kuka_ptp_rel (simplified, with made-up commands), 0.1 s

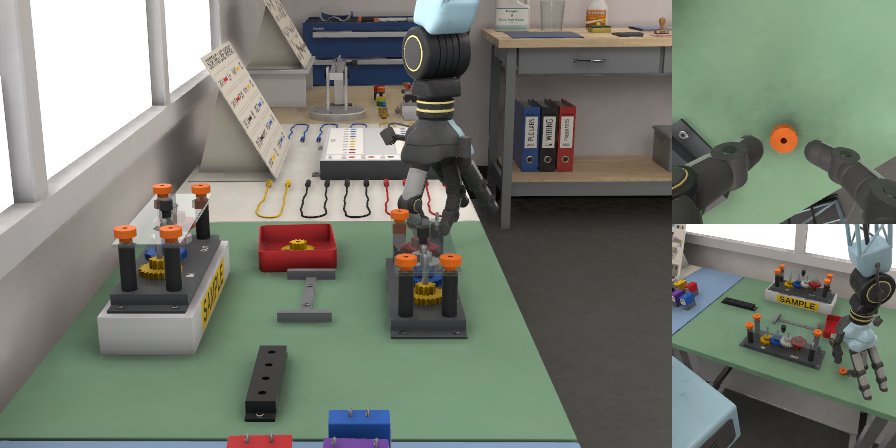R joints 0 43 -17 121 35 21 68, 586 -139 44, 0 0 -100, -42 -91 0, 35, tips 0 -30 175, 30 124 157, 0 28 178, -30 124 158. Torso joints 565. Base. Camera 284 1317 462, 29 -92 -27, -95 -30 -1

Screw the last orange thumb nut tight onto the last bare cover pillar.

PTP_REL {A1 0.20, A2 0.52, A3 0.29, A4 -0.17, A5 0.28, A6 -0.32, A7 -0.02}
GRIP(37.5)
